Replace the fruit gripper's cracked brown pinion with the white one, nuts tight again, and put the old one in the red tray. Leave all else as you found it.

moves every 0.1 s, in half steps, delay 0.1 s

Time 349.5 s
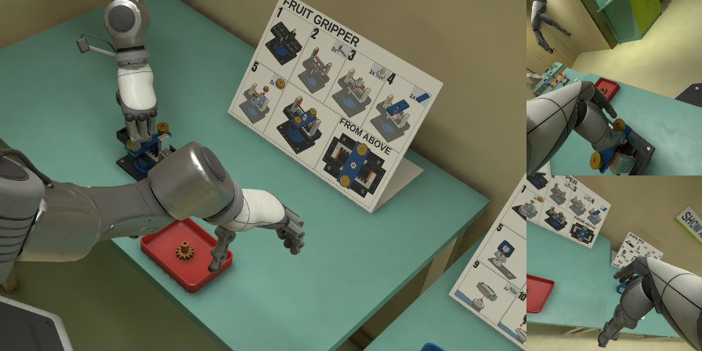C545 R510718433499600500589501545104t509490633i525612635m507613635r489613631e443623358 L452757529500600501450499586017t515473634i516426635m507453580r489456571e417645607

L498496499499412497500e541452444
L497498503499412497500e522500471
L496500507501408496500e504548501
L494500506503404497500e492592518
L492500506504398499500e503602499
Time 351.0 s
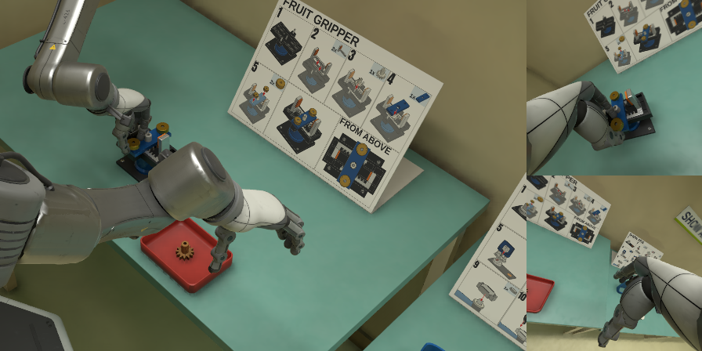C545 R510718433499600500589501545104t509490633i525612635m507613635r489613631e443623358 L454759529499600501451500413017t515473634i516426635m507453580r489456571e428674586

Lt501495500i500503500
L498498499500502500500t501495500
Lt500499500i500503500
L497498501500504500500t500501500i500503501
L497498503500508500500t500499500i500499500
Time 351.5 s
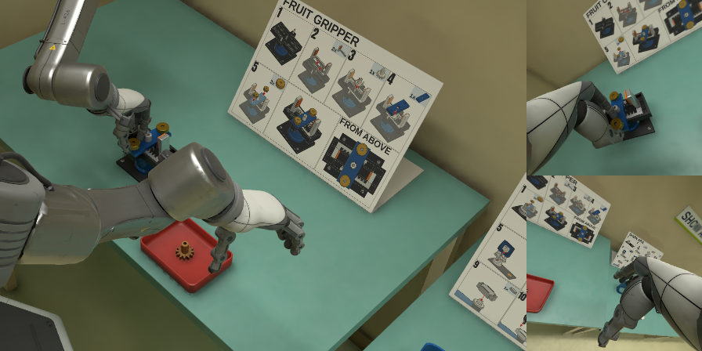C545 R510718433499600500589501545104t509490633i525612635m507613635r489613631e442623358 L454759528499600501449500414013t515470634i517429636m507453580r489456571e428674586

L497498503500536500500t501492498i501505498m500500499r500500499
L497500501500570500500t501486496i501510496m500500496r500500497e495454528
L497498503498592499500t502483495i502514496e490436539
L497498503498602499500t501484496m500500496r500500497
L497498503498604499500t501485496i502512497m500500497r500500497e475432553
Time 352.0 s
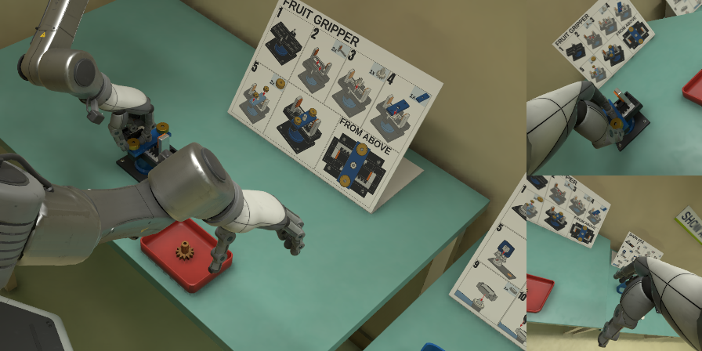C545 R510718432499600500589501545104t509490633i525612635m507613635r489613631e443623358 L453759528499600502408500460010t516468634i517432634m507452577r489456568e426663594

L497498503498604499500t501485496m500500497r500500497e461448563
L499498502498600499500t501485496m500500497r500500497e451468566
L499498502498594499500t501485495m500500497r500499497
L499498502498592499500t501484496m500500497r500499497
L499498502497590501500t501484495m500500497r500499497
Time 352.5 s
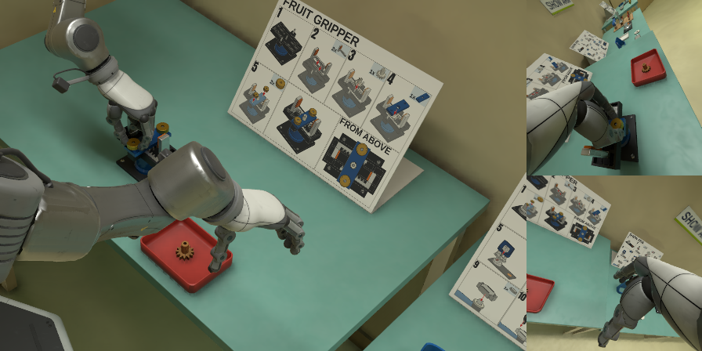C545 R510718433499600500589501545104t509490633i525612635m507613635r489613631e443623358 L452759528501600502412500547010t516468634i517432635m507452572r489456563e417652607

L499498502497588501500t501485496m500500497r500499498
L499498502497588501500t501484495m500499497
L499498502497590501500t501484496r500498499
L499500502497596501500t501484495e509522492
Re499508496 L499500502499602502500t501484495
